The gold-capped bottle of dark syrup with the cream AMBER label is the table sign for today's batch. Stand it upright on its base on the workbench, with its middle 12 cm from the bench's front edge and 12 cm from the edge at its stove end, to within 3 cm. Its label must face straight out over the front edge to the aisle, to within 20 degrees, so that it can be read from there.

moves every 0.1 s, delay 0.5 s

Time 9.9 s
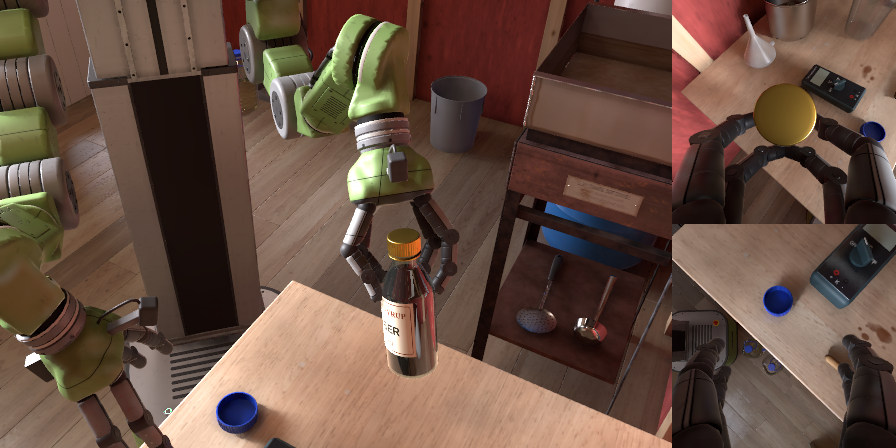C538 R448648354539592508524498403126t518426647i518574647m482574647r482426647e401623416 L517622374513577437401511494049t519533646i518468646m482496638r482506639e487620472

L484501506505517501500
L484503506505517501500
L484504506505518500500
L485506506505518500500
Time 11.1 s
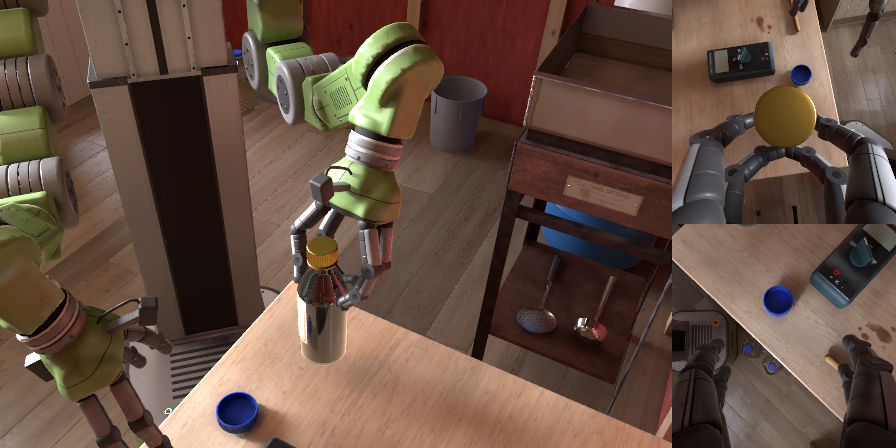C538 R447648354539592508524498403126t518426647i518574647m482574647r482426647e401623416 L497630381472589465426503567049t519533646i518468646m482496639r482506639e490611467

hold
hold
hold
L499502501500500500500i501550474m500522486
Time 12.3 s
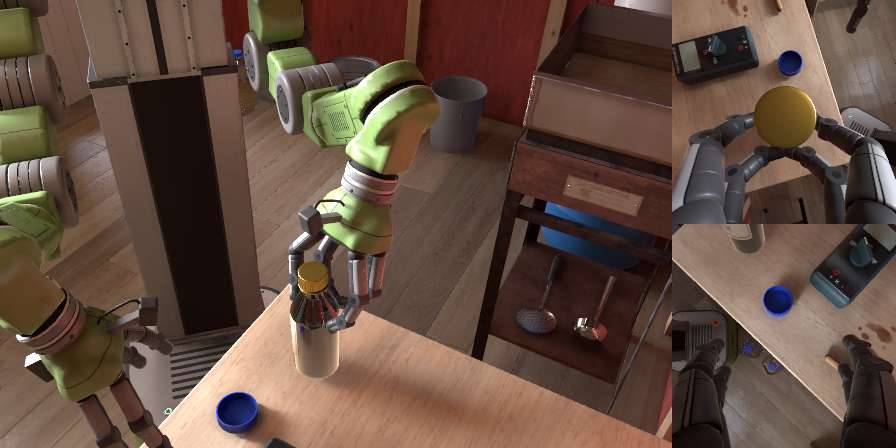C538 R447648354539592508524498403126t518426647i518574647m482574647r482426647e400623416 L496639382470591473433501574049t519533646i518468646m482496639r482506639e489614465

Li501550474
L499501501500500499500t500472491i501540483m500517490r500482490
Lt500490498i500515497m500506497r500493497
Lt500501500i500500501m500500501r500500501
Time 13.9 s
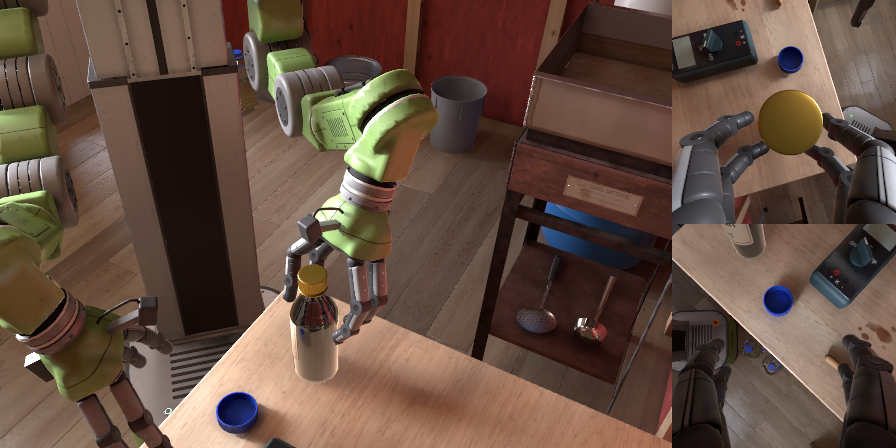C538 R447648354539592508524498403126t518426647i518574647m482574647r482426647e400623416 L496641382471592473433500574075t519548646i518457647m482469645r482537646e489615465

L501492503t500509500i500491500m500489500r500509500
L504484505t500514500i500485500m500485500r500515500
L507476508t500515500i500485500m500485500r500515500
L509470510
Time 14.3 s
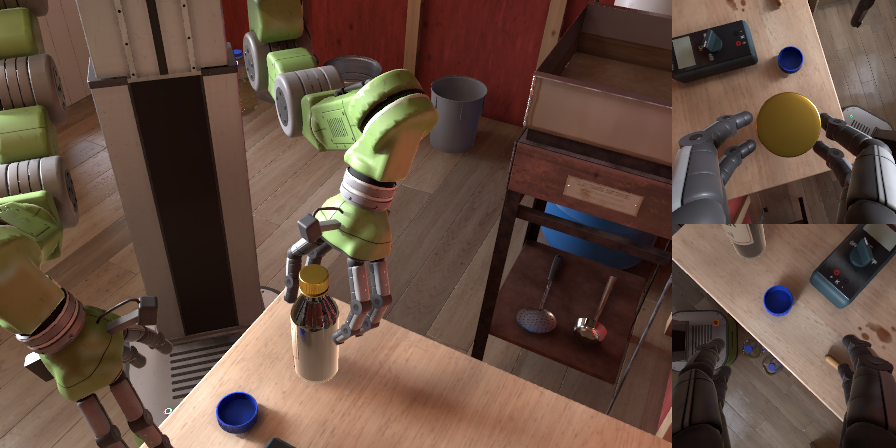C538 R447648354539592508524498403126t518426647i518574647m482574647r482426647e400623416 L496641382471592473433501574070t518544647i518457647m482459646r482543647e489615465

L509466512e506479499
L510465511e507480497
Re500498500 L509470509m500499500e506479498
L506477508e505485497
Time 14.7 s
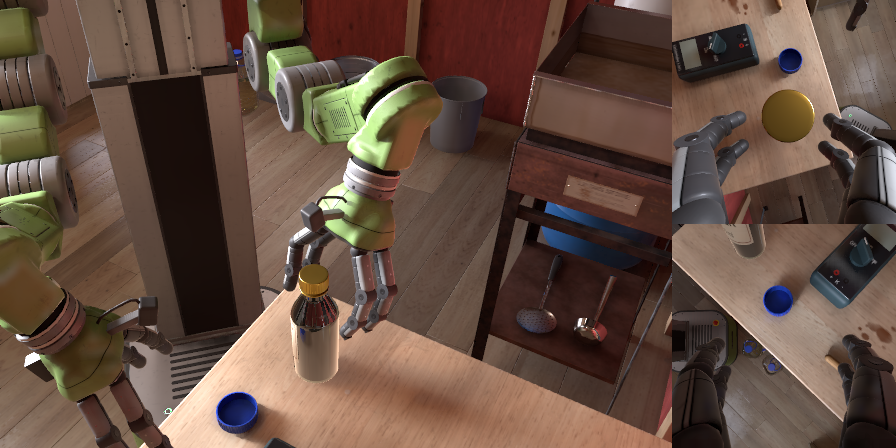C538 R447648354539592508524498403126t518426647i518574647m482574647r482426647e400623416 L497636383471592473433501574091t518554647i518447647m482447647r482553647e490613465

L503487505
L501495502
hold
hold
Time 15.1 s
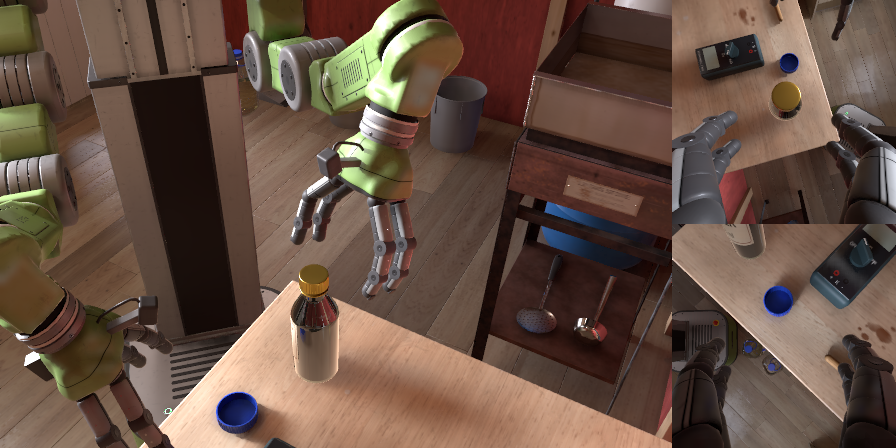C538 R447648354539592508524498403126t518426647i518574647m482574647r482426647e400622416 L501622387471592473433501574105t518561647i518440647m482440647r482560647e492604466

hold
hold
hold
hold
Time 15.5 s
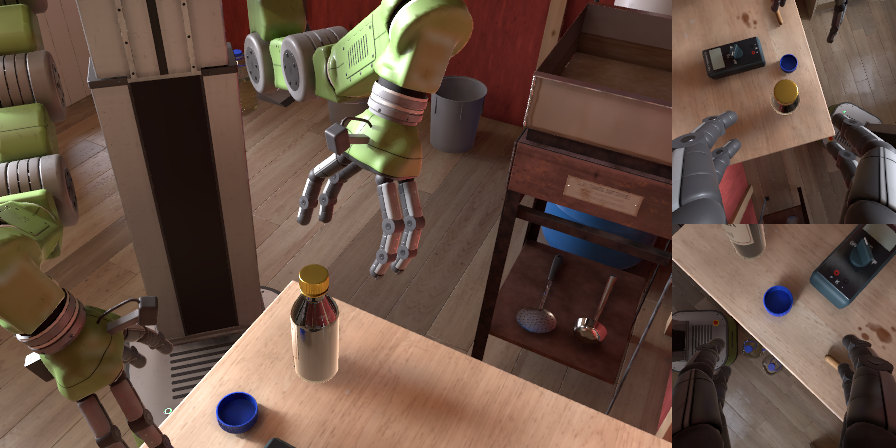C538 R447648354539592508524498403126t518426647i518574647m482574647r482426647e400622416 L503618389471592473433501574105t518561647i518439647m482440647r482560647e493600466

hold
hold
hold
hold
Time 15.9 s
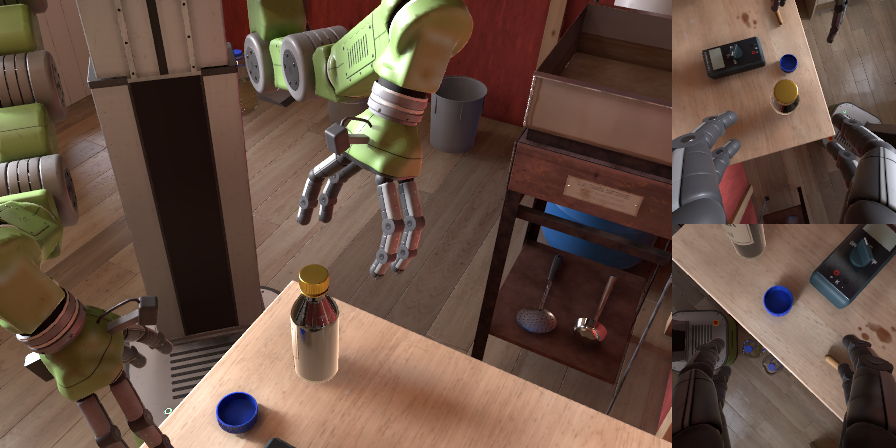C538 R447648354539592508524498403126t518426647i518574647m482574647r482426647e400622416 L503618389471592473433501574105t518561647i518439647m482440647r482560647e493600466

hold
hold
hold
hold
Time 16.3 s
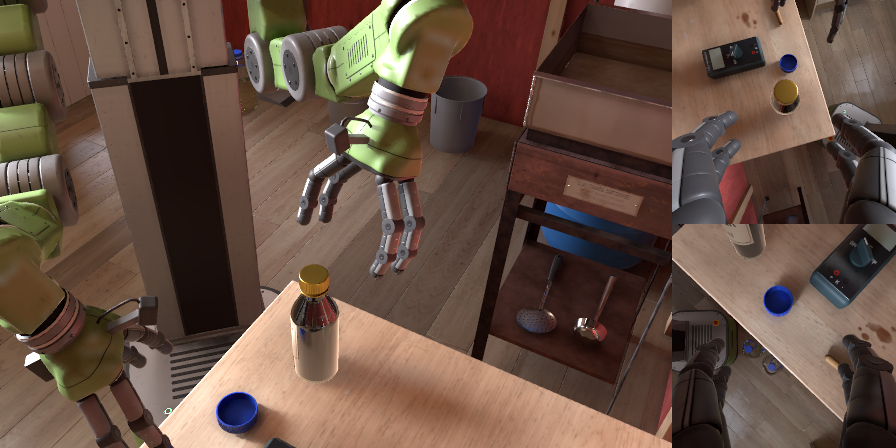C538 R447648354539592508524498403126t518426647i518574647m482574647r482426647e400622416 L503618389471592473433500574105t518561647i518439647m482440647r482560647e493600466

done
